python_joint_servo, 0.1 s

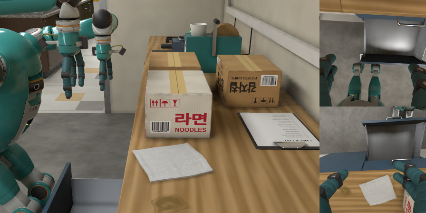R joints 31 135 -1 87 -47 94 96, 416 -464 1100, 0 0 -100, 0 100 0, 83, tips 0 -54 146, 12 46 147, -12 46 147. L joints 126 34 -66 93 -77 100 -1, 437 -51 993, 0 0 -100, 0 -100 0, 126, tips 0 75 145, 12 -74 147, -12 -74 147. Torso joints 386. Camera 650 -1397 1387, 0 94 -35, 100 0 0
right.servo_j([0.537, 2.354, -0.023, 1.523, -0.821, 1.647, 1.674])
right.gripper.move(0.083)
right.move_thumb(0.000, -0.054, 0.146)
right.move_index(0.012, 0.046, 0.147)
right.move_middle(-0.012, 0.046, 0.147)
left.servo_j([2.193, 0.590, -1.153, 1.616, -1.344, 1.754, -0.024])
left.gripper.move(0.126)
left.move_thumb(0.000, 0.075, 0.145)
left.move_index(0.012, -0.074, 0.147)
left.move_middle(-0.012, -0.074, 0.147)
torso.move(0.386)

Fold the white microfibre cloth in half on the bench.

right.servo_j([0.559, 2.336, -0.043, 1.515, -0.829, 1.643, 1.670])
right.gripper.move(0.065)
right.move_thumb(0.000, -0.046, 0.146)
right.move_index(0.012, 0.034, 0.147)
right.move_middle(-0.012, 0.034, 0.147)
left.servo_j([2.193, 0.589, -1.153, 1.615, -1.344, 1.754, -0.024])
